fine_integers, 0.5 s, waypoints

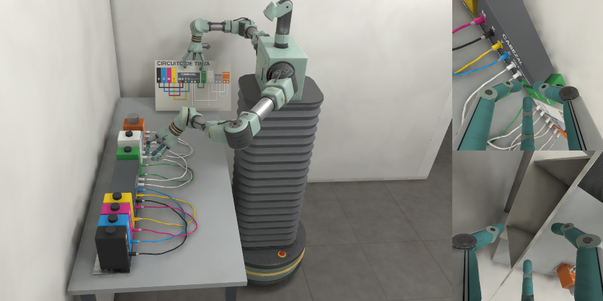R 401 -584 236, 12 9 -99, 6 99 9, 89, tips 0 -52 147, 45 26 147, -45 26 147. L 605 286 190, 64 0 -77, 77 0 64, 24, tips 0 20 147, 17 -10 146, -17 -10 147. Base. Camera 474 1721 1181, -11 -82 -56, -99 10 4
40055,-58352,23594,1051,30155,1372,8868,0,-5215,14670,4520,2643,14675,-4546,2628,14700,60487,28600,18960,18205,18142,6625,2373,0,1953,14662,1719,-1003,14642,-1742,-1016,14663,0,0,0

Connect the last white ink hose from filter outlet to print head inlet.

40101,-58348,23637,1054,30154,1386,3077,0,-916,13996,2386,1406,14607,-2435,1435,14635,60497,28598,18953,18190,18140,6608,2371,0,1956,14622,1703,-1006,14645,-1737,-1000,14666,-7,-2,-1
